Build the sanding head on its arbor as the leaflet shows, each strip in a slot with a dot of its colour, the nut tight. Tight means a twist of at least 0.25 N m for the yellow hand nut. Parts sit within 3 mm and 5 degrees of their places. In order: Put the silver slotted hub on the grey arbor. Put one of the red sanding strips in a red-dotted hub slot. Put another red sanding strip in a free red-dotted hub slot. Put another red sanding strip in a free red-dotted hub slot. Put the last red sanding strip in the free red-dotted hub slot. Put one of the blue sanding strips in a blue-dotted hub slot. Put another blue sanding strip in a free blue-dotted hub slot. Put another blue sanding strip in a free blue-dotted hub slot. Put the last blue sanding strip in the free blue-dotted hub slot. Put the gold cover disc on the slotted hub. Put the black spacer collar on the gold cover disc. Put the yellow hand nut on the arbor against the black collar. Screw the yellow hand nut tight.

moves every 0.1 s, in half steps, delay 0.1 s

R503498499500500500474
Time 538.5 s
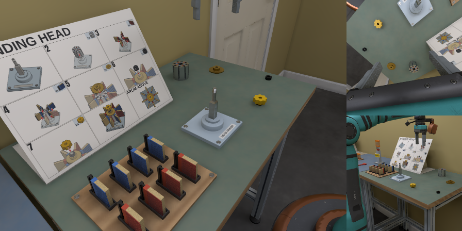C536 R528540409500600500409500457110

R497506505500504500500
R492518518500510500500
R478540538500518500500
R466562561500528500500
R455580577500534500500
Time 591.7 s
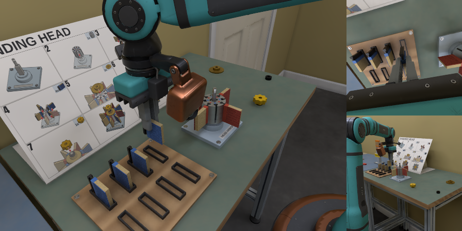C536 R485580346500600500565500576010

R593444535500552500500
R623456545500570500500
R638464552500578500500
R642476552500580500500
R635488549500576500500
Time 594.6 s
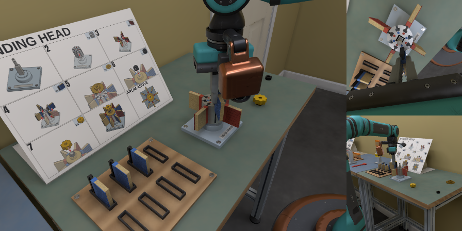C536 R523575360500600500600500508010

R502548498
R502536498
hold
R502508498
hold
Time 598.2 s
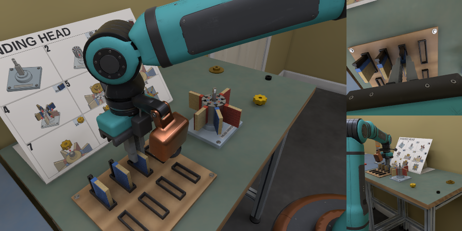C536 R477593336500600500565500576010

R502450499
R503426500
R503420500
R503438500
R502464499
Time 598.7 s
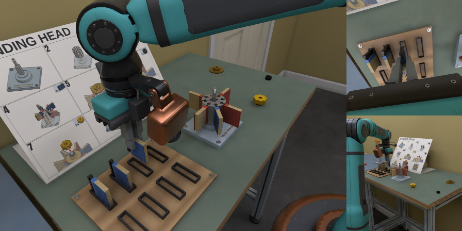C536 R477584336500600500565500576010

hold
hold
hold
R512494508500518500500
R523490517500538500500
R540484534500570500500
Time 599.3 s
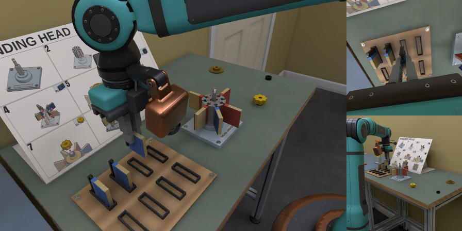C536 R477580336500600500565500576010

R552478547500596500500
R562476557500614500500
R566474560500624500500
R568474561502626501500
R570472563502628500500
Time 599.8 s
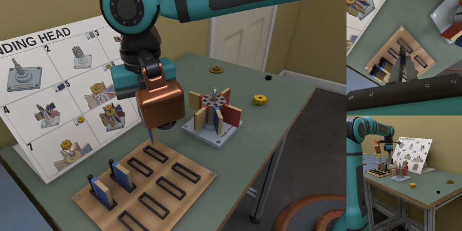C536 R486576345500600499598500522010

R569472565502628500500
R570472565500630500500
R570474566500630500500
R569474565500628500500
R568478561502624499500
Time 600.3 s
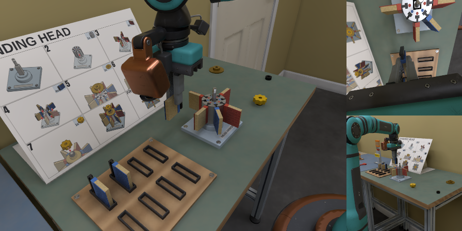C536 R500572359500600499578499437010

R562486556503614500500
R549502543503592499500
R535512531502564501500
R521514517500536500500
hold
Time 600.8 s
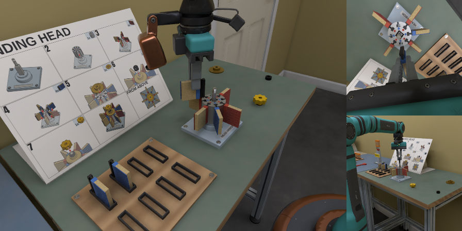C536 R511570369500600500515500401010

hold
hold
hold
R502502498
R502504498500502500500
R502508498
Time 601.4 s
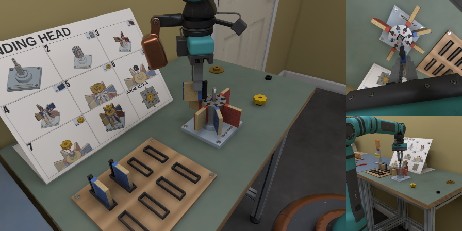C536 R512572370500600500508500400010

R502508500
R502508500
R502506500
R502504498
hold
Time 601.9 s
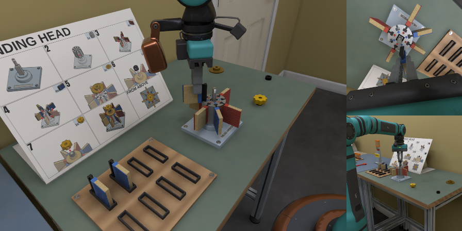C536 R512574370500600500507500400010

hold
hold
R502514498
R502532498
R502550500
R502556500500498502500
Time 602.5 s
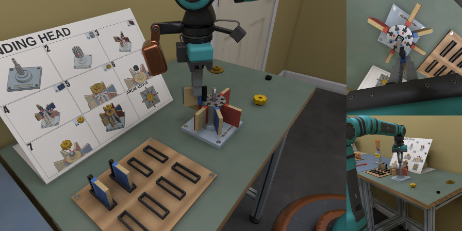C536 R512576370500600500507500400010

R502548500
R502536498
hold
hold
hold
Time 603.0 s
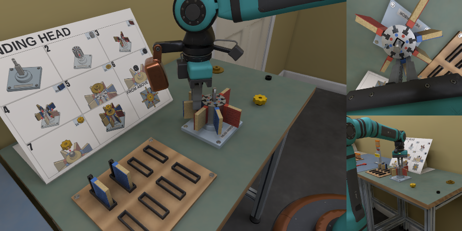C536 R512585370500600499508500400010

R502500500500500500514
R502500500500500500511
hold
hold
R504492498
